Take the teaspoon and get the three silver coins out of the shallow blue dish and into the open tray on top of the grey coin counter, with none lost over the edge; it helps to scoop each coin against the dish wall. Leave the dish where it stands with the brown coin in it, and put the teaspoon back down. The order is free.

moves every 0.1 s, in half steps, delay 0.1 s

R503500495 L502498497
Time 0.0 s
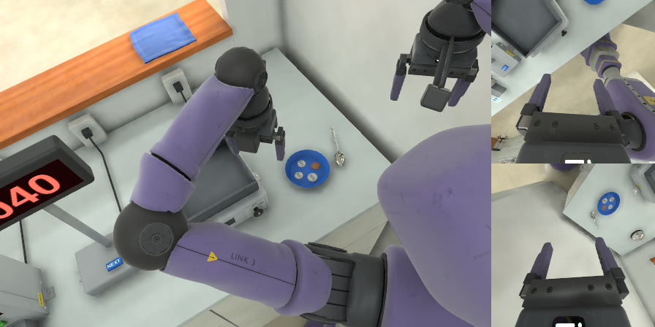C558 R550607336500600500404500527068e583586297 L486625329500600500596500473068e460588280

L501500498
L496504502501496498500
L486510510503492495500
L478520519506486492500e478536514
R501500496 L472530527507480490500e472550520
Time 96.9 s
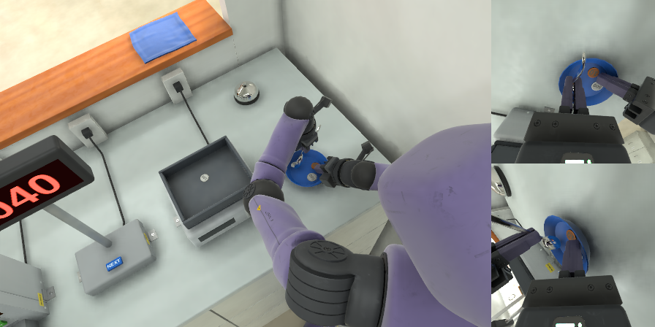C558 R517705365452569553557571459000e578647307 L510698376508599510565503424002e485655320

hold
hold
L498496496505500496500
L496494495510500492500
L496494495509500494500
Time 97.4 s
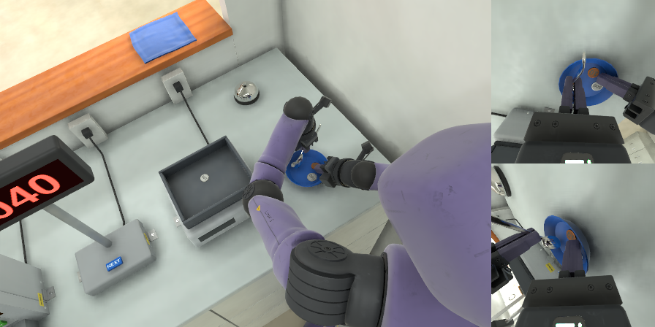C558 R517705365452569553557571459000e578647307 L510697376509599511565503424002e484656319

L499496497
R503494492
R503486492 L501498498
R507476490498498496500 L501498496502500501500
R510468485494496491500
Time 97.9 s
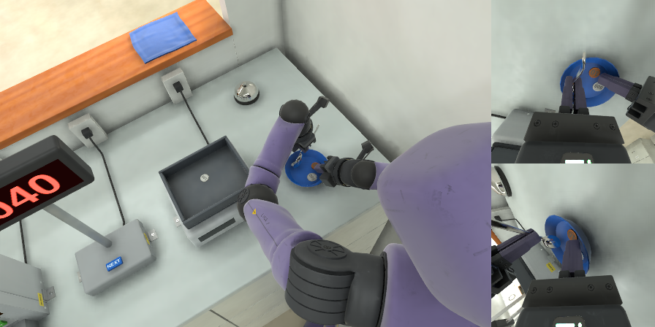C558 R517704365452570553557571458000e579646307 L509697377511598515565504424002e482656317

R517454482490494483500 L501496496502500501500
R525438481488490478500 L502496497503500502500
R536422476485488476500 L502498497502500504500
R541412475483486472500 L502498494502500504500
R544410474481484471500 L502496494503500502500
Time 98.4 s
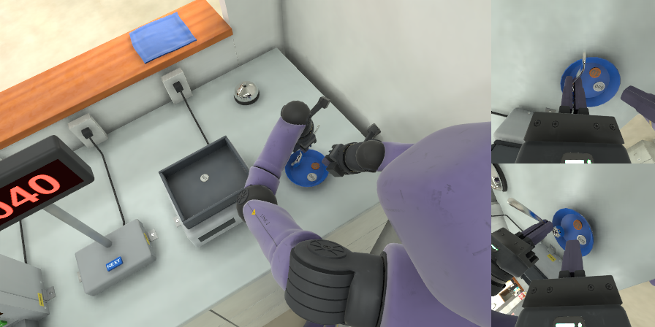C558 R523690362461581543571556457000e585631311 L509697377509598516565507424002e482656317

R544410474480482472500 L502498494505500503500
R546412475481482475500 L504498493511500512500
R546412475480482477500 L506498492518500519500
R546410478480482477500 L508498491523500523500
R545408480481482478500 L508500491524500526500
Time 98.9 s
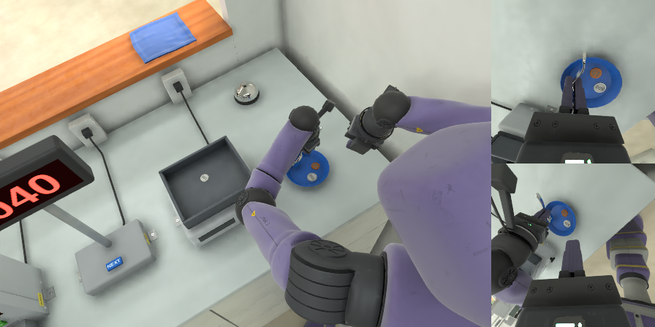C558 R535665356479595523588529463000e590614311 L510697376500597525563519425002e481657316

R543408479482482481500 L507502490525500527500
R539410478485482483500 L506502492527500525500
R531422482492484490500 L504502493525500524500
R521440487498488496500 L504502493524500526500
R513466492 L504504493525500527500
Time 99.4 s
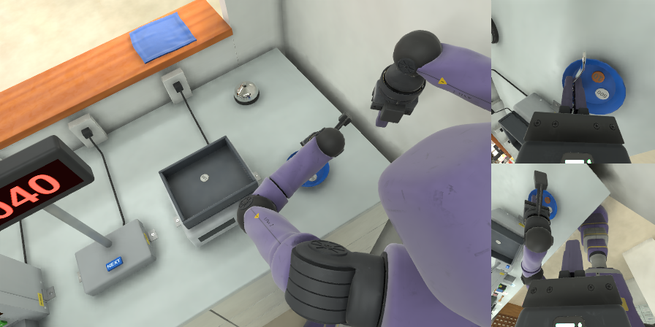C558 R545641352493599508597509476000e587602307 L511697374477585547555551434002e481661313

R504490493500498500500 L503504495525500527500
L501504496525500527500
L501502496525500524500
L502500497523500523500
L502500497523500523500
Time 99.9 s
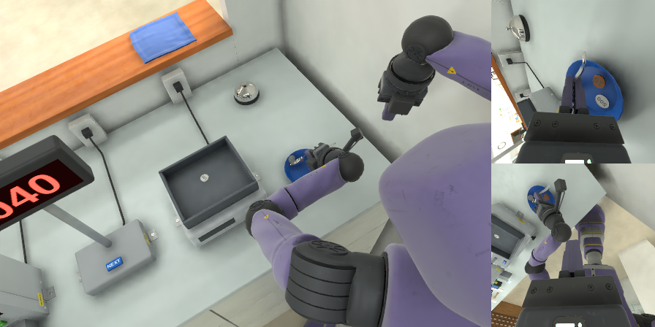C558 R547637352493599508597509479000e587601307 L512699374458563565538577449002e485665312

L499496497522500522500
L499492497520500521500
L499488497518500519500
L502482497517500518500
L503474495518500517500
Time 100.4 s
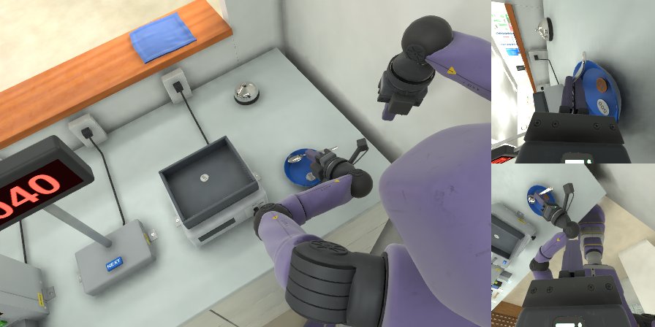C558 R547637352493599508597509479000e587601307 L512698374448540575520592466002e489667311

L504472493516500516500
L504480493511500509500
hold
hold
hold
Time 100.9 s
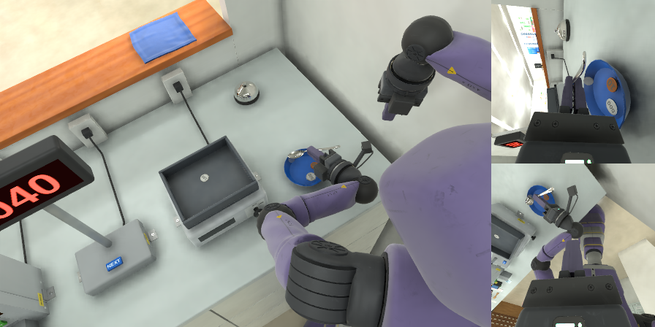C558 R547637352493599508597509479000e587601307 L513693373444525579510597476002e490668311

hold
hold
R503500495
hold
R502500497
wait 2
L500494500489500491500
L499488502479500481500
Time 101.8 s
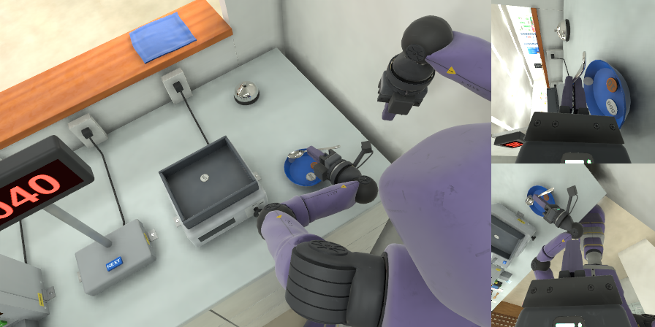C558 R547637352493599508597509479000e587601307 L513693373444527579511596475002e490668311

L496486502475500476500
L495488504476498474500
L496490507476498474500
L497492508476500474500
L494492508478500476500
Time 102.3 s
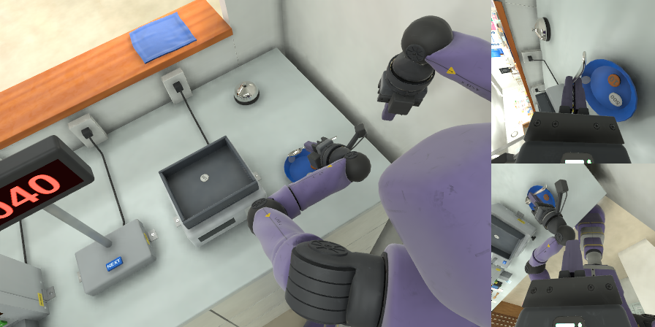C558 R547637352493599508597509479000e587601307 L511690375454557568533582454002e486664313

L494492508475500476500
L494492508475500476500e491478513
R501504496 L494494508476500474500
R497522498500506500500 L494496508476500474500
R487544501501510503500 L492498509478498476500
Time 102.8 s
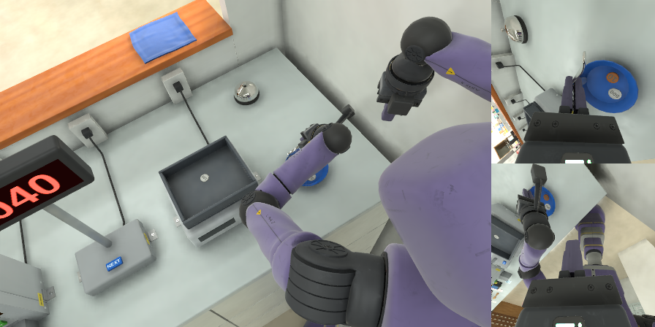C558 R546638352493599508597509478000e587601307 L509689378471580552551559438002e482659315

R477566506506514509500 L492498509478498476500
R467580509513516513500 L492498509476500474500
R462584513515518517500 L493498507476500474500
R459582514517518521500 L493498507475500476500
R456580511520518523500 L493500507475500476500
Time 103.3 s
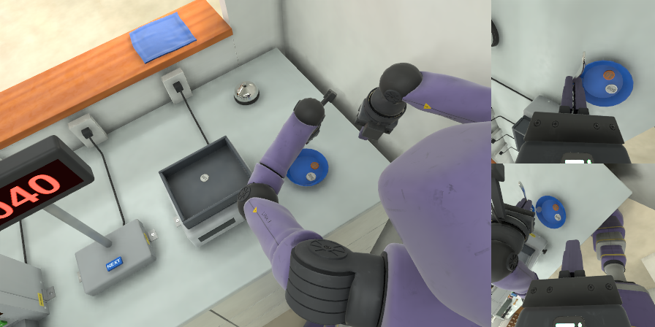C558 R538659356484597517591522465000e588610310 L507690382493595532563529428002e482655318

R455578513521518526500 L492500504478500476500
R454578515518516527500e485546504 L493498503478498476500
R454578515518516527500e479552503 L493498503478498478500
R457580517520518528500 L496502499487500487500
R461578515519516529500 L501504496
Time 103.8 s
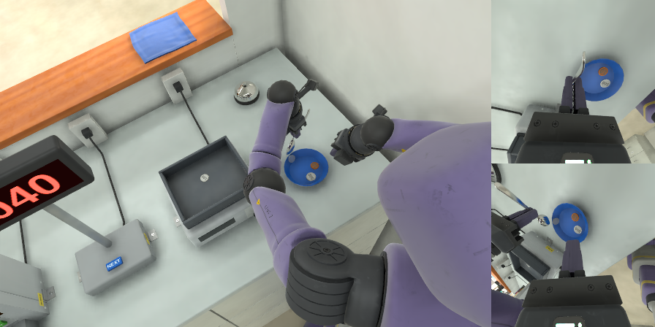C558 R524682361466586537576549457000e586623311 L504690384515598511566498425002e486650323

R471570512518512527500 L502502494500500500500
R477560509517510526500
R485546504513508521500
R494530501508506513500
R499514497506504506500
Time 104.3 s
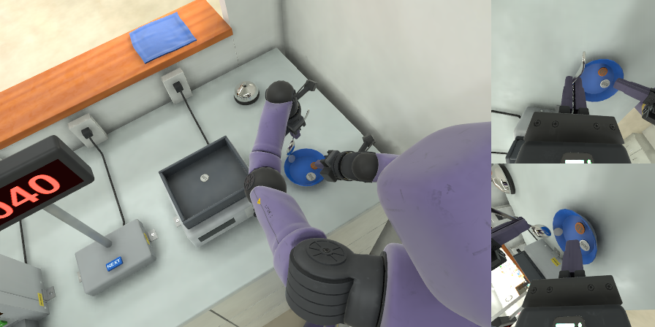C558 R517699365452571551558569458000e581640309 L504691384516598510566497425002e487650323

hold
hold
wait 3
R502496494 L503498492
hold
R503496492
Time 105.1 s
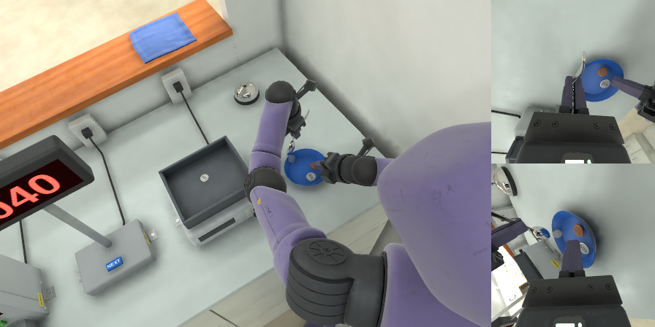C558 R517700365452570553557571458000e580643308 L505691384516598510566497425002e487650323

hold
hold
L501500496
L502504494
L504504493
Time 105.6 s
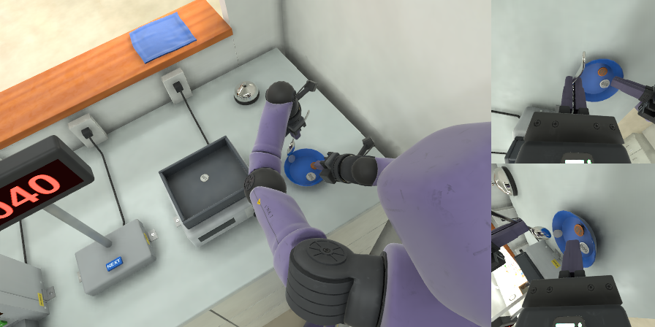C558 R517700365452570553557571458000e581643308 L504691384516598510566497425002e487650323

L506502492
L505502489
L505502489
L507502490
L509502489
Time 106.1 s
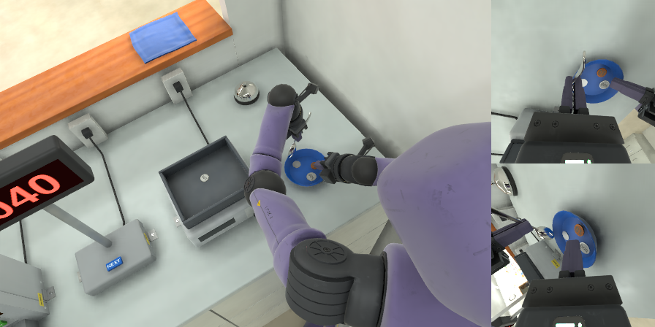C558 R517700365452570553557571458000e581643308 L505693383516598510566497425002e486652322

L511500488
L509500487
L509496487502500501500
L511492488
L507494490502500501500
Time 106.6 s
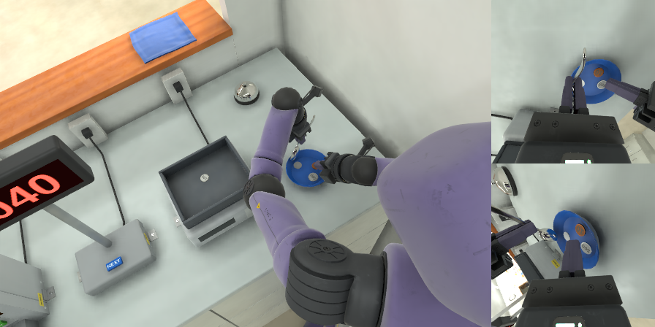C558 R517700365452570553557571458000e581643308 L508693381515598511566498425002e486653321

L504498493
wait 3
L501496496
hold
L499496497
hold
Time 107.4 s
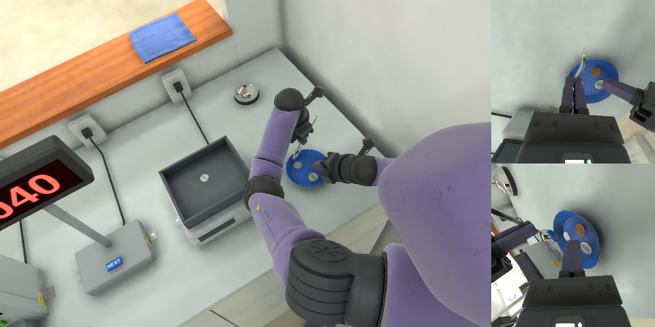C558 R517700365452570553557571458000e581643308 L509693380515598511566499425002e485654321

hold
hold
R504502493
R506510494
R506516494
R504516493
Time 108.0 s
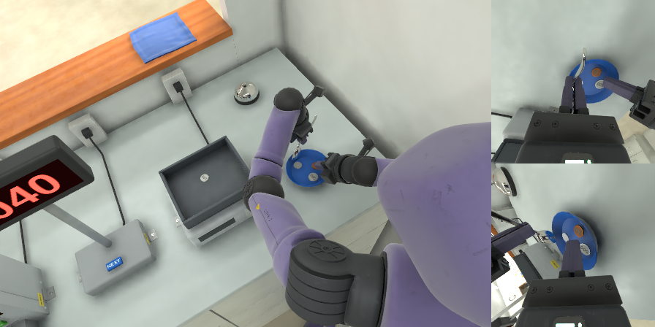C558 R517701365452570553557571458000e580643308 L508692380515598511566499425002e485654321

R504512493
R504506493
R503504492
R503504492
R503502492
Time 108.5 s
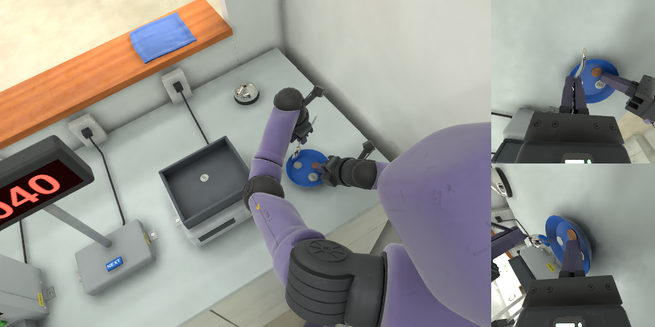C558 R518705365452570553557571458000e579646307 L508693380515598511566499425002e485654321

R503502492
R503502492
R503504492
hold
hold
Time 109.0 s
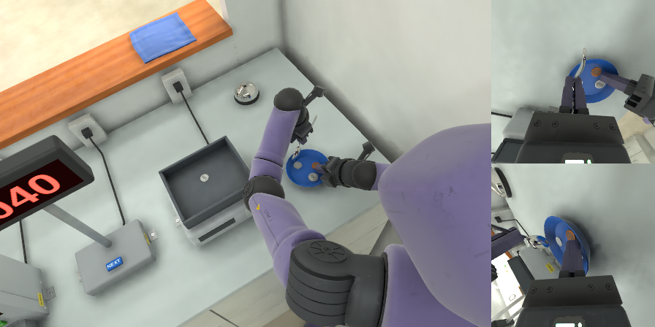C558 R518705365452569553556571459000e578646307 L508692380515598512566499425002e485654321

L514504483502496501500
R503502492 L525508471503492502500
L522510474502496504500
R503500492 L516510484502500504500
L508508491
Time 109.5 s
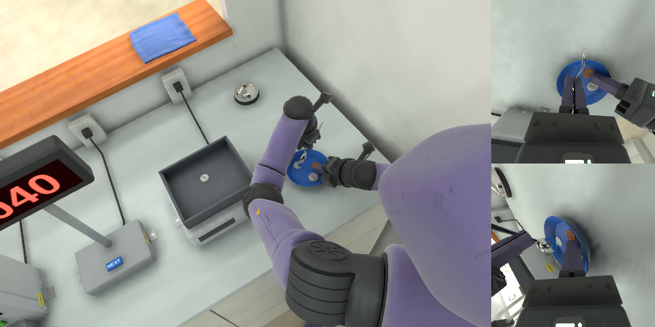C558 R518705365452569553557571458000e578646307 L512695376512598514569502427002e485657318

L503508492
L501506496
L499502497
L500500500
L499500502
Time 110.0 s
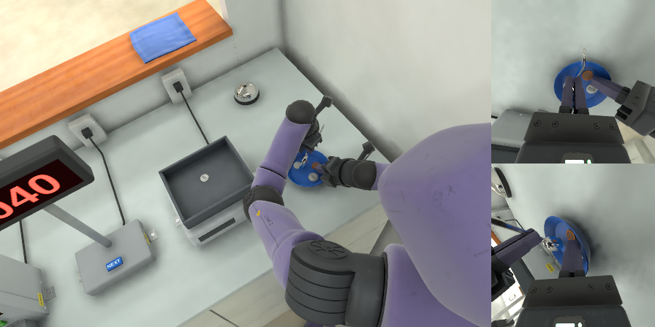C558 R518705365452569553557571458000e579646307 L513697376512598514568502427002e485658318

L497498501
L496498499
L496498499
hold
L500498500
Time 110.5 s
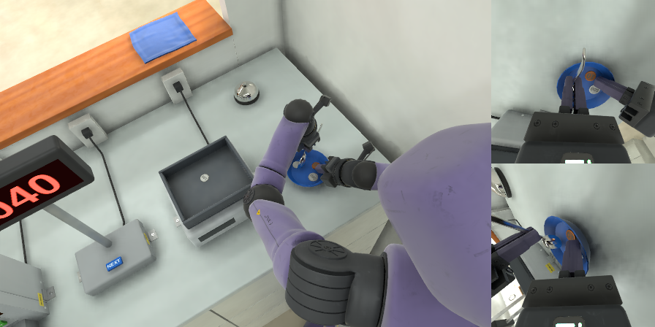C558 R518705365452569553557571458000e579646307 L512697377512598514568502427002e485658318

R503502492 L502498501
L503498499
L501498498
R503500492 L498498496
L494498491
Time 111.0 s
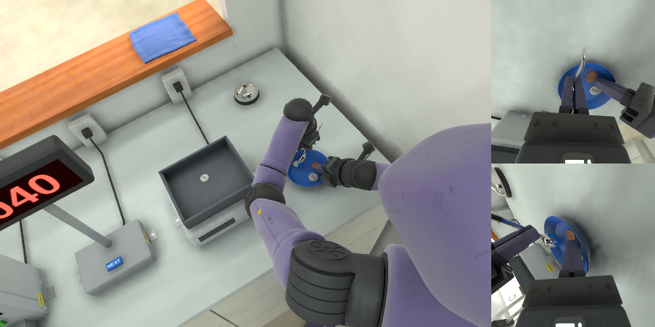C558 R518705365452569553557571458000e578646307 L512697378512598514568502427002e485657318

L494498491
hold
L503498499
R503502492 L504498501
L504498501
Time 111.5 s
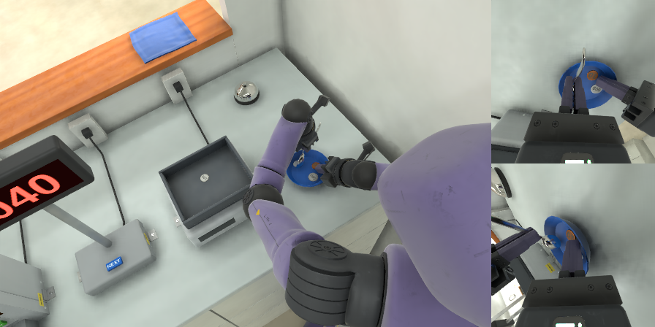C558 R518705365452569553557571458000e579646307 L511697377512598514568502427002e485657318

hold
hold
hold
hold
R503500492
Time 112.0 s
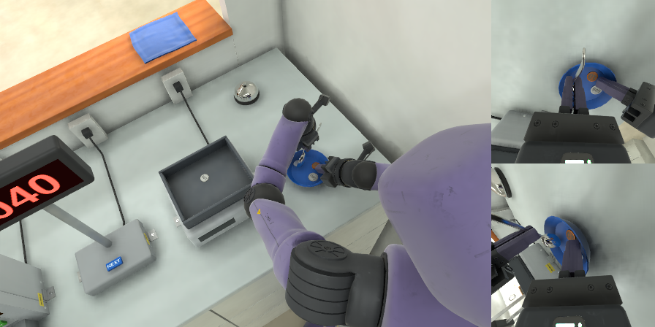C558 R518705365452569553557571458000e578646307 L511697378512598514568502427002e485657318

hold
L501500496
hold
R503502492
hold
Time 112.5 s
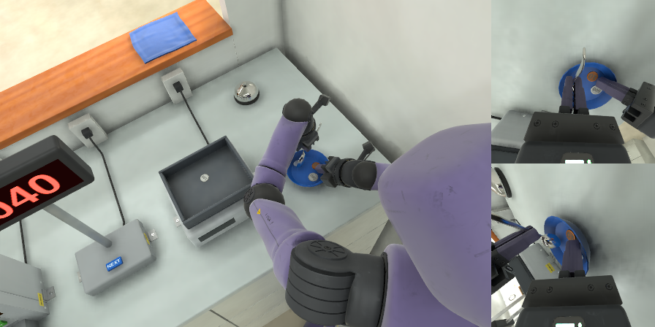C558 R518705365452569553557571458000e579646307 L511697378512598514568502427002e485657318

hold
L499496497505500496500
L497494498509500494500
L497496498507500497500
R503500492 L500498500
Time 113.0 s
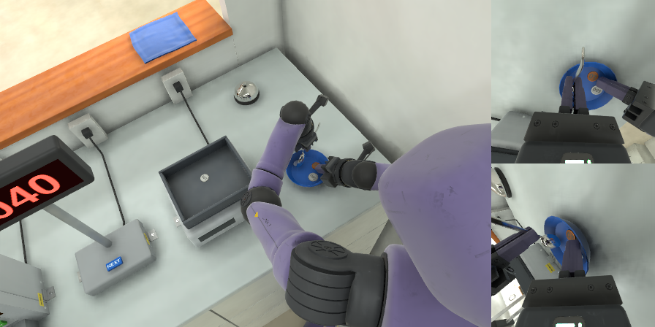C558 R518705365452569553557571458000e578646307 L511697378514597518569503427002e483658317

R503494492
R503488492
R505478489498498496500 L501496496503500499500
R509468487494496491500 L501496496503500502500
R517452482490494483500
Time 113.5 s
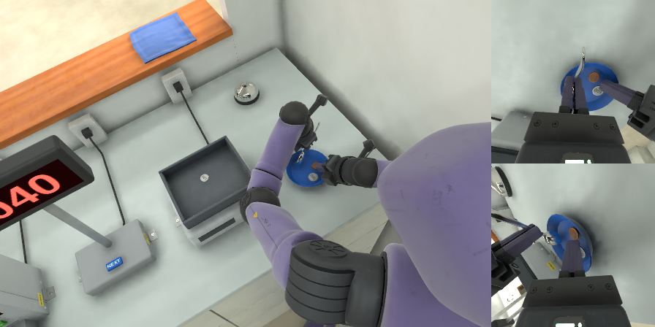C558 R518702365453571552559569458000e580645308 L510697378514597519569505427002e483658317

R526436479487490477500 L502496497502500501500
R534422477486486474500 L503496495503500502500
R538414475483484472500
R542410473482484473500 L501498496502500504500
R544410474481484475500 L501498496506500506500
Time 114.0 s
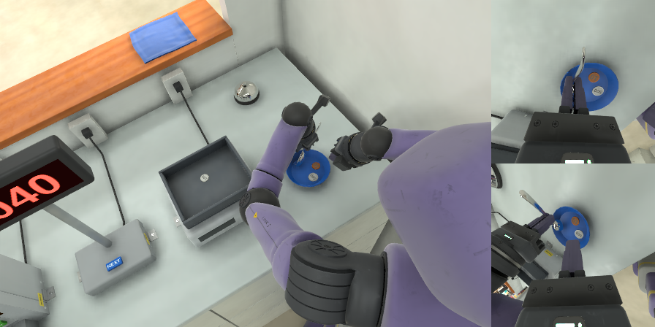C558 R527683360467587537577548458000e586627311 L511697378512597521568507427002e483658316

R544410477481482475500 L504498493511500512500
R544410477481482475500 L508498491517500521500
R546410478481482475500 L510500492522500524500
R543410479481482478500 L508500491524500526500
R541408479482482481500 L506502492524500526500
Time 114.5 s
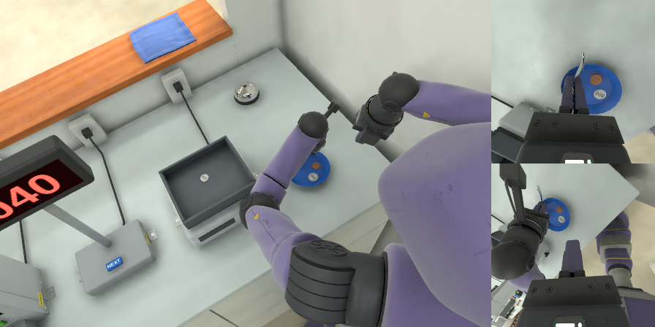C558 R539658355484597517592521466000e589611310 L512697377495594535565530430002e482660315

R538410480485482483500 L507502493522500524500
R531422482492484490500 L507502493522500524500
R522440486498488496500 L504502493522500524500
R513466492 L504504493522500524500
L506504494522500524500
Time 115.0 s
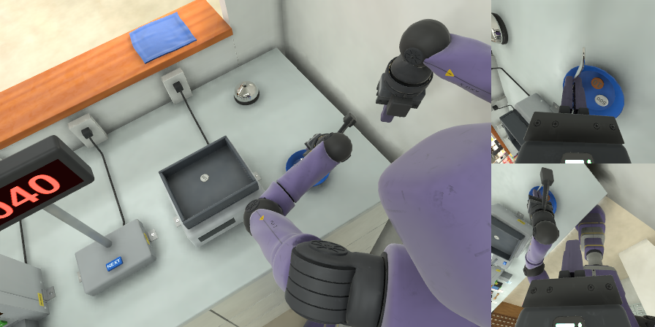C558 R547637352493599508597509478000e587601307 L513698376474580554554558440002e484663313

L506504494520500523500
L504504493520500523500
L506504492520500523500
L506502492519500522500
L504500493518500519500
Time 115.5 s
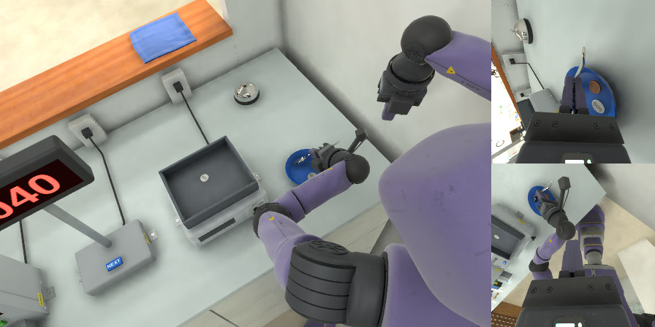C558 R547637352493599508597508478000e587600306 L515700375457560568538580453002e488667311

L503498495515500517500
L501496498512500515500
L497492501509500511500
L497492501511500509500
L497490501511500509500
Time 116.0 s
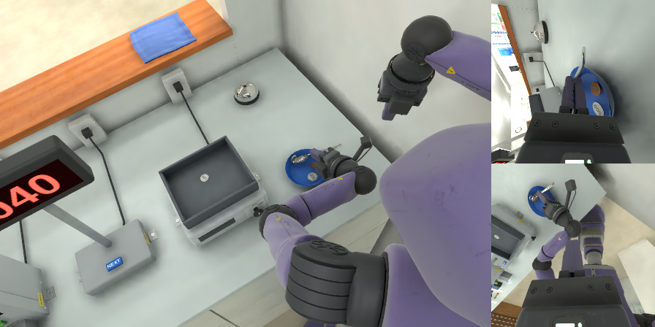C558 R547637352493599508597508478000e587600306 L515699375450545574526589464002e491668311

L498486499511500512500
L501482496515500517500
L504476493519500522500
L507472493519500522500
L504480493513500513500
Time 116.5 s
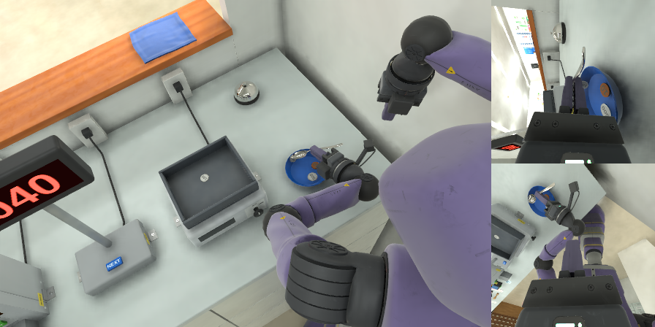C558 R547637352493599508597508478000e587600306 L515695375444525579511597477002e493669311

hold
hold
L501498498
hold
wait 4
L498494499489500491500
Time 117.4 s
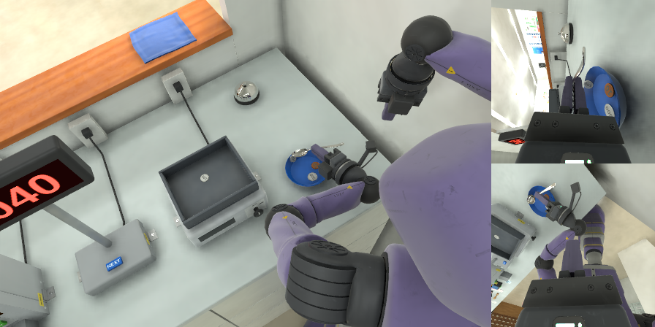C558 R547637352493599508597508478000e587600306 L515693374443521580507598480002e494669311

L497488501480500479500
R501500496 L496486502477500473500e482482512
L495488504477498473500e482480512
L495490504478500476500
R503500495 L495490504478500476500
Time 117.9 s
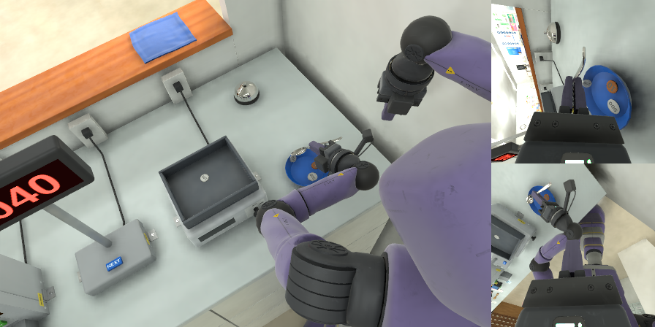C558 R546637352493599508597508478000e587600307 L514691375449544574526590465002e489666313

L492490504476500474500
L491492506477500473500
L493494507477500473500
L493496507478500476500
L491496506478500476500
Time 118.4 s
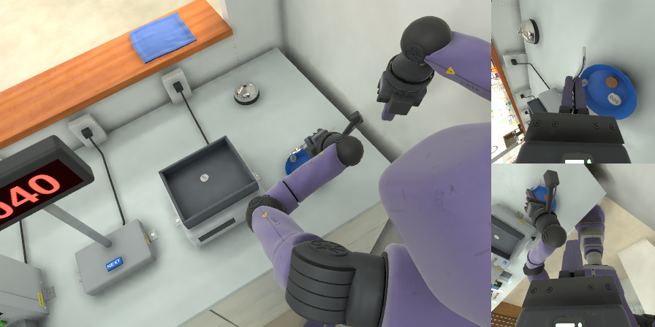C558 R547637352493599508597508478000e587600307 L512689378464570562546571447002e485662314

L491498506476500474500
L491500506477500473500
L491500506477500473500
L491500506478500476500
L491500506478500476500
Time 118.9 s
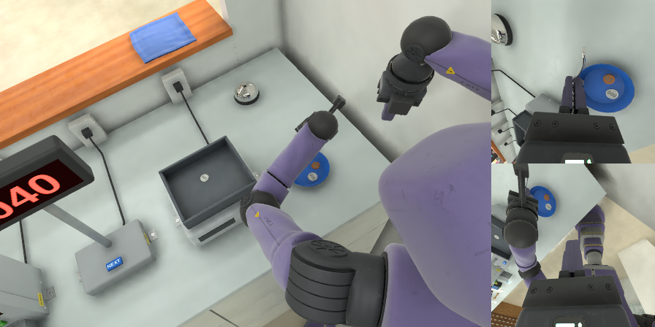C558 R547637352493599508597508478000e587600307 L509690380485589544561543434002e483659316

L491500506477500473500
L492500504477500473500
L492500504478500476500
L492498504478498478500
L497498501487498487500
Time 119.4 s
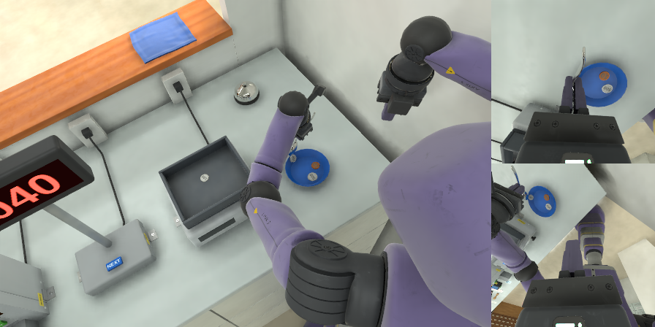C558 R547637352493599508597508478000e587600307 L506691383509597523568511427002e484655319

L501498496498500496500
hold
hold
L499502497
L501508498
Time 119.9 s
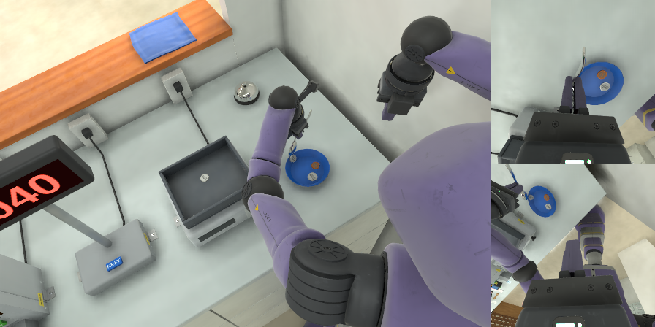C558 R547637352493599508597508478000e587600306 L506691384515597518569503427002e485653321

L503506495
L504502491
L504502491
L507502490
L508502488
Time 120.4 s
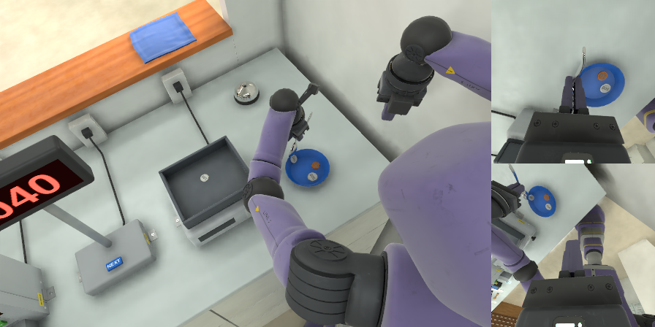C558 R547637352493599508597508478000e587600307 L506693383515597518569503427002e485654320

L508504488
L508500488
L511498488
L513496485
L514496483
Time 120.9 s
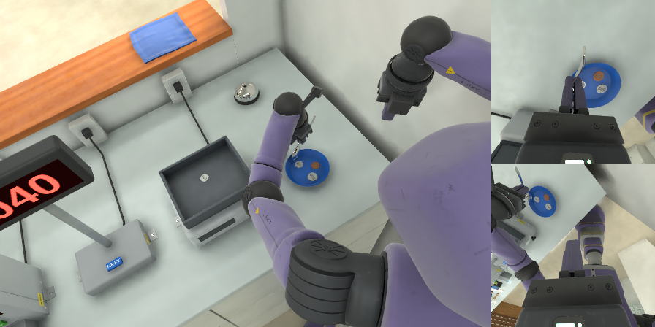C558 R547637352493599508597508478000e587600307 L508693381515597518569503427002e485656319

L514496483
L514498483
hold
hold
L501498496
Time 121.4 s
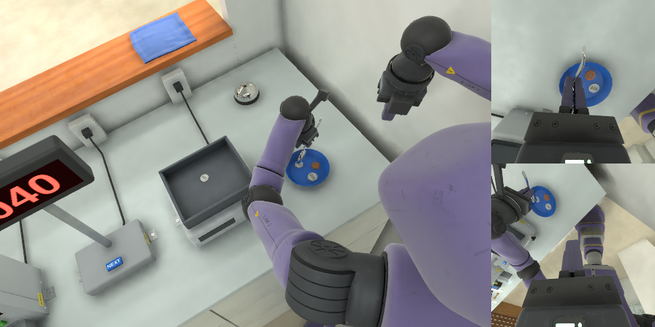C558 R547637352493599508597508478000e587600307 L511693378515597518569503427002e484657317

hold
R501502496 L503498495
R497522498500504500500 L509502489
R487546501501510503500 L514506486
R477566506504514508500 L512508486
R470578509511516512500 L507508490
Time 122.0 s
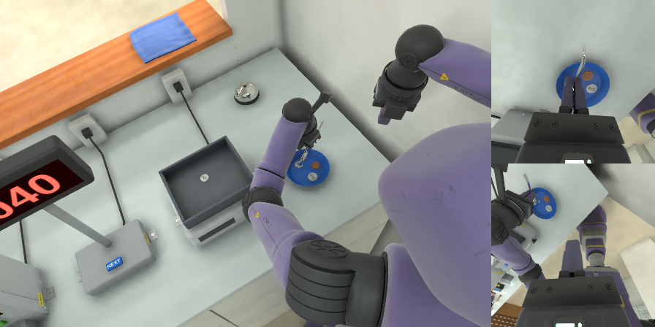C558 R545643353493599508596509475000e587603308 L513694377515597518569503427002e484658317

R463582512517518518500 L503506495
R459582511519518522500 L502504497
R456582511519518525500 L499504497
R455580513519516525500e494542506 L499504497
R457578514518516527500 L498500499
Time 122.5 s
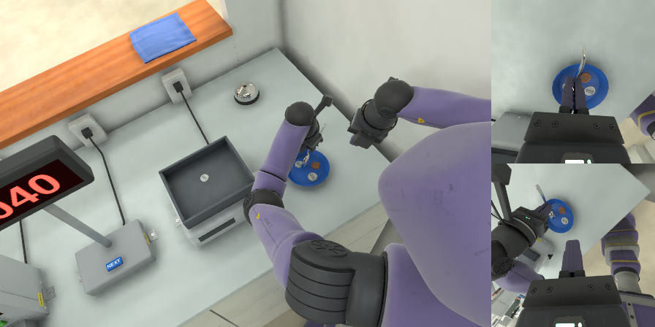C558 R534666357478595524588530462000e588614311 L514696376515597518569503427002e485659316

R457578514520518528500 L494498501
R461580515520516528500 L494498501
R464580514519514529500 L496498502
R469572513517514528500 L498496499
R477560509517512526500 L503496495
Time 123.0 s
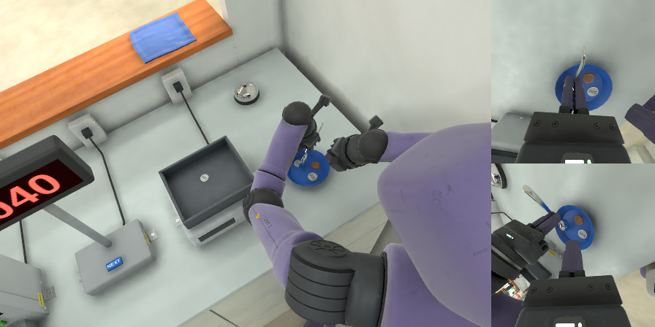C558 R522689362460581543570557457000e584629311 L512697377515597518569503427002e485659317

R486544503513508521500
R494530501508504513500
R501514498506502506500
hold
R502498494
